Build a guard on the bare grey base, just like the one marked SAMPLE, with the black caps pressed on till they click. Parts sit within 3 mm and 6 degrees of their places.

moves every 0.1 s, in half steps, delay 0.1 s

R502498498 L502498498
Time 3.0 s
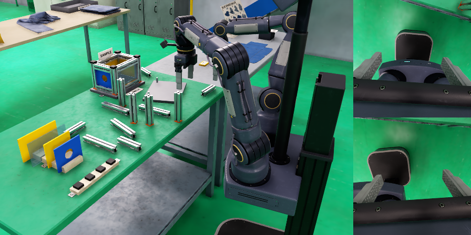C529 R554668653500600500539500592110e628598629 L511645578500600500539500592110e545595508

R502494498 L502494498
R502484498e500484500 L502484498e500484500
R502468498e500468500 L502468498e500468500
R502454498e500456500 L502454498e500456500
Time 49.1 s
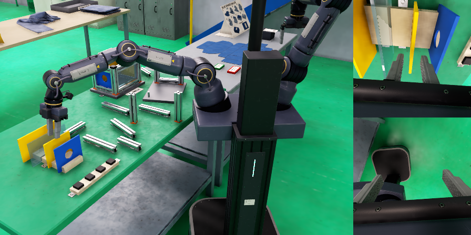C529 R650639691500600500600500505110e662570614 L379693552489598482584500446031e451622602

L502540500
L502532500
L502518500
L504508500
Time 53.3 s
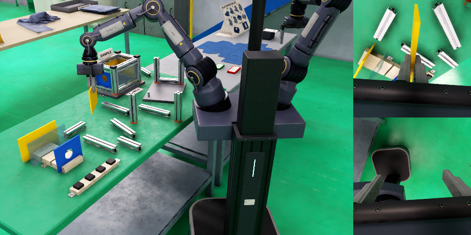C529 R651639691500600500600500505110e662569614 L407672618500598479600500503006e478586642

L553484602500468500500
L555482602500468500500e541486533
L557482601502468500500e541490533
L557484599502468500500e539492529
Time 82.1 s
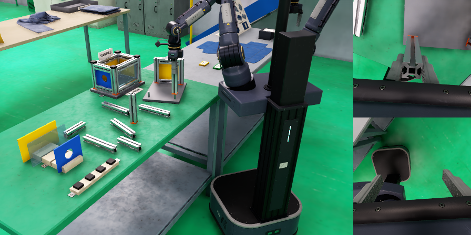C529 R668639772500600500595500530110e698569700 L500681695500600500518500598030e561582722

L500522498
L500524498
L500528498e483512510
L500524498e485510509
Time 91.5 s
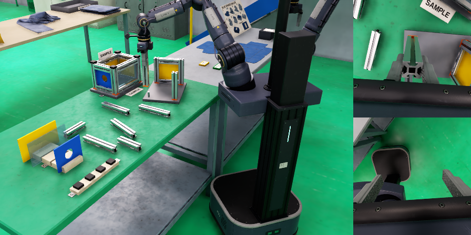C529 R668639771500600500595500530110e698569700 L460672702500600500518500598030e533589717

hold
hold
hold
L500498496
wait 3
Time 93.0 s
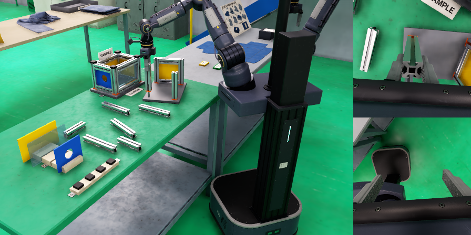C529 R668639771500600500595500530110e698569700 L463680702500600500518500598030e533590718

L502520498
L502522498
L502526498
L502528500e491518511
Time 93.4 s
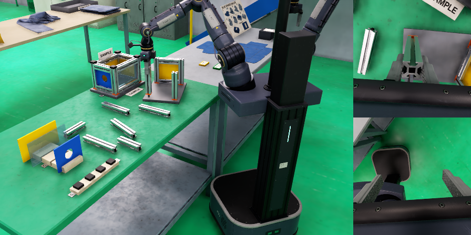C529 R668639771500600500595500530110e698569700 L463684701500600500518500598030e532591719

L502524498
L502518498
L502508498
hold
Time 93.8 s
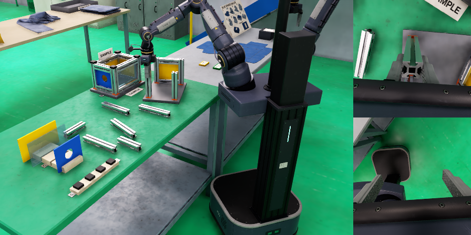C529 R668639771500600500595500530110e698569700 L463689701500600500518500598030e530594720

hold
hold
L502504498500500500515
L502504498500500500514
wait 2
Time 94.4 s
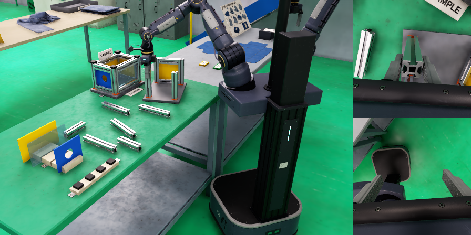C529 R668639771500600500595500530110e698569700 L463689702500600500518500598042e530594720

hold
hold
hold
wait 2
L502478498
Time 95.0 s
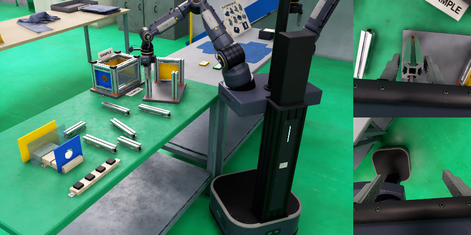C529 R668639771500600500595500530110e698569700 L463689701500600500518500598044e530594720

L500456498500500500503
L500438498
L493434491500502500500e511480487
L471452464500508496500e476498480
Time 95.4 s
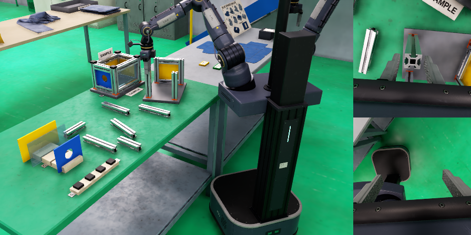C529 R668639771500600500595500530110e698569700 L463680701500600500518500598047e532591719

L444480437497512492495
L429508420497516488500
L431522422497520486500
L431530420497522486505
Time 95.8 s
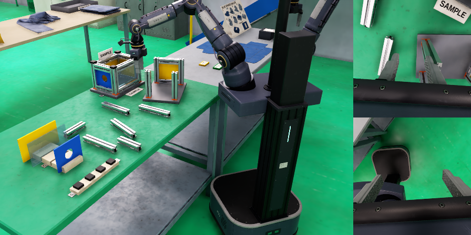C529 R668639771500600500595500530110e698569700 L452677689506600498527500596042e522594713

L431534422497522488500e412574453
L433542424495520490500e418582453
L439552427495520490500e423588448
L446568434495522490500
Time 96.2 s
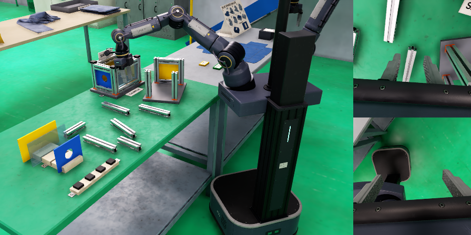C529 R668639771500600500595500530110e698569700 L437685673515599493541500591042e503608703

L455578446495520490500
L468586461493518491500
L482586473495514492500
L491570487498508498500
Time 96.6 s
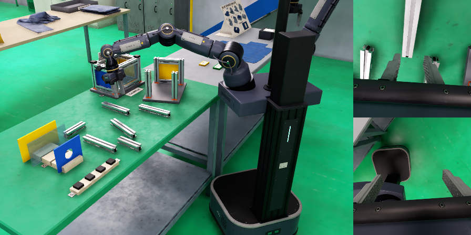C529 R667639771500600500595500530110e698569700 L429702663521597487554500584042e491628691

L497550492
L500524498500502502500
hold
hold
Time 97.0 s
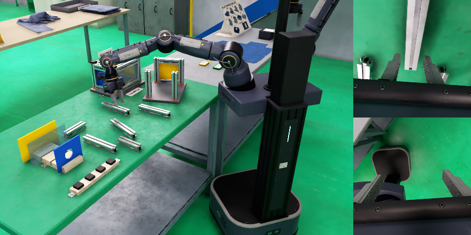C529 R668639771500600500595500530110e698569700 L428711662521597486556500583042e489636689

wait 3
L504496500
hold
L502496500
L502496500
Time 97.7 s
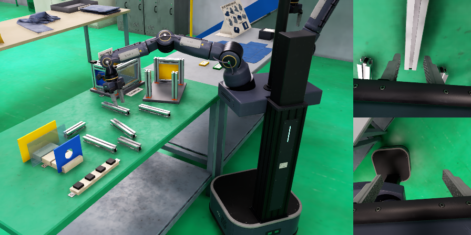C529 R668639771500600500595500530110e698569700 L428711662521597486556500583042e489635689

hold
hold
L502510500
L502524500
L502536498
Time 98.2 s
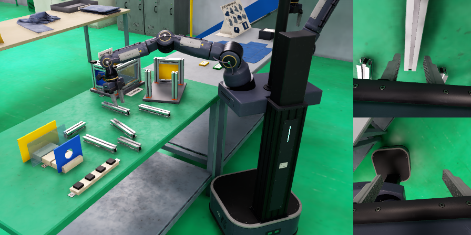C529 R668639771500600500595500530110e698569700 L428713662521597486556500583042e489636689

L500538498
L502534498
L502524500500500500500
L502510500
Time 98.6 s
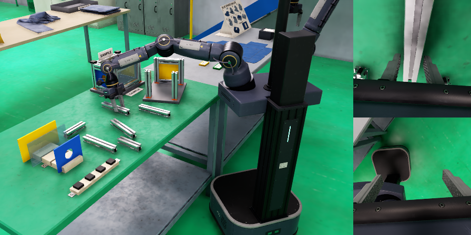C529 R667639771500600500595500530110e698569700 L428720662522597486556500583042e488641688

L502502500
hold
L502498500500500500478
hold
hold
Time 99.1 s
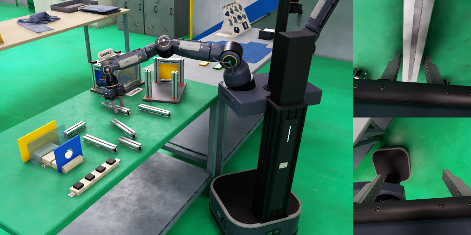C529 R668639771500600500595500530110e698569700 L427721662522597486556500583042e488642688

hold
hold
hold
hold
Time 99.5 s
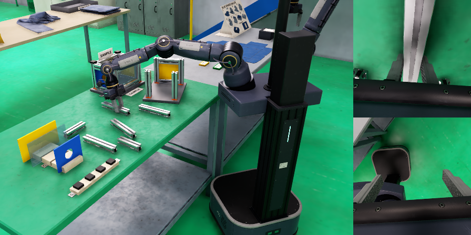C529 R668639771500600500595500530110e698569700 L427721662522597486556500583030e488642688

hold
L504488498
L504470498
L504448500e505472512
L506430501500502500500e507464515
L508430503500506500500
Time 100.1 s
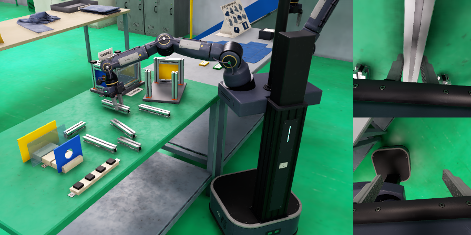C529 R667639771500600500595500530110e698569700 L428716662522597486556500583030e488639689

L508438503500508500500
L508462503500506500500
L504482500
L502494498
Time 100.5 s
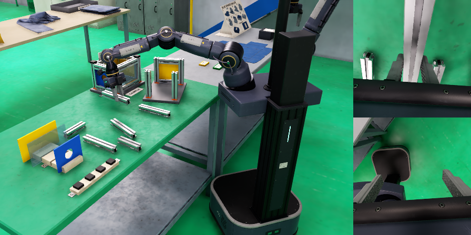C529 R668639771500600500595500530110e698569700 L429705663521597485559500580030e491631692

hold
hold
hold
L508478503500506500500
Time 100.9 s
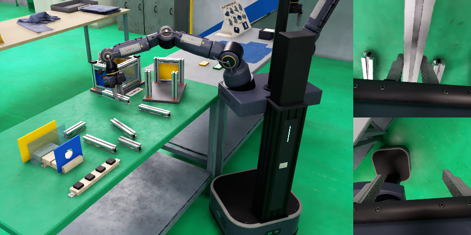C529 R667639771500600500595500530110e698569700 L429705663521596484560500580030e490631692

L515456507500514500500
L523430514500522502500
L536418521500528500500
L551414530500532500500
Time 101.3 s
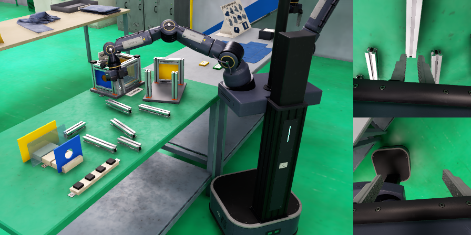C529 R668639771500600500595500530110e698569700 L433693666518597482570500571020e496619698

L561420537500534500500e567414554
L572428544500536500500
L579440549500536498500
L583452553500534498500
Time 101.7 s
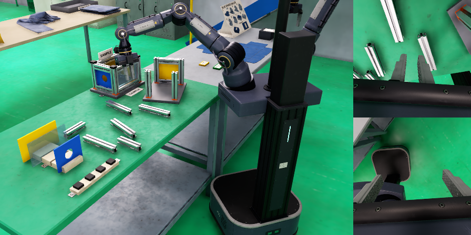C529 R668639772500600500595500530110e698570700 L447678675513597478586500551020e512600708

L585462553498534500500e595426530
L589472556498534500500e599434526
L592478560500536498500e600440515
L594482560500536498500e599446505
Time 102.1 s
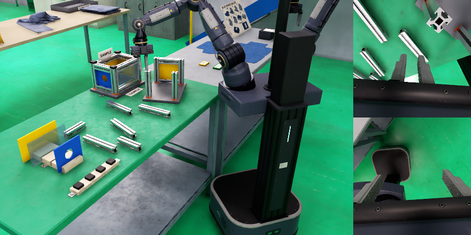C529 R668639771500600500595500530110e698569700 L464672687507597475596500529020e532586713

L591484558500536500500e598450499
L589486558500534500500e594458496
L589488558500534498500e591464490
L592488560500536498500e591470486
